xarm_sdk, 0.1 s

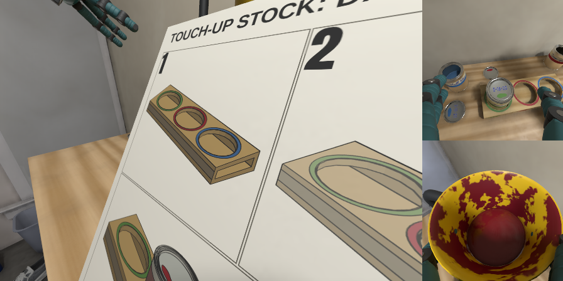R 493 95 338, 53 54 -65, 64 -76 -12, 115, tips 0 -62 147, 12 76 144, -12 65 147. L 476 430 314, 72 -33 -61, -43 -91 0, 126, tips 0 75 145, 12 -74 147, -12 -74 147. Base. Head 28 22. Camera 190 44 214, 82 44 -37, 47 -88 0
right.set_servo_cartesian([493.5, 95.3, 338.3, -169.8, -48.3, 32.1])
right.set_gripper_position(775)
right.move_thumb(0.0, -61.5, 146.7)
right.move_index(11.5, 76.4, 144.2)
right.move_middle(-11.5, 64.7, 146.6)
left.set_servo_cartesian([476.1, 430.3, 313.9, -179.8, -52.3, -25.3])
left.set_gripper_position(850)
left.move_thumb(0.0, 75.1, 145.5)
left.move_index(11.5, -74.1, 146.5)
left.move_middle(-11.5, -74.1, 146.5)
base.move(0.0, 0.0, 0.0)
head.move(28.1, 22.0)

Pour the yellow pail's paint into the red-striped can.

right.set_servo_cartesian([499.2, 84.7, 309.4, -169.1, -48.4, 30.6])
right.set_gripper_position(676)
right.move_thumb(0.0, -29.5, 146.7)
right.move_index(11.5, 72.3, 146.4)
right.move_middle(-11.5, 27.7, 147.6)
left.set_servo_cartesian([475.8, 429.8, 314.1, -179.8, -52.2, -25.3])
